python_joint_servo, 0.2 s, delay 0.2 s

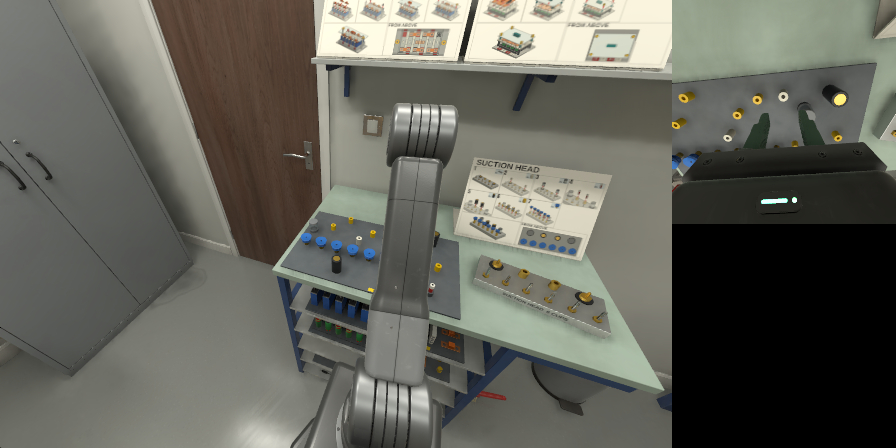R joints -10 47 60 0 73 10, 675 43 1012, -1 0 -100, 0 -100 0, 41. Torso joints 480. Base. Camera -87 31 1533, 73 28 -63, 36 -93 0
arm.servo_j([-0.175, 0.825, 1.039, 0.002, 1.282, 0.170])
arm.gripper.move(0.041)
torso.move(0.480)
base.move(0.000, 0.000, 0.000)

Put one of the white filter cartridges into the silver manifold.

arm.servo_j([-0.172, 0.905, 1.085, 0.001, 1.151, 0.167])
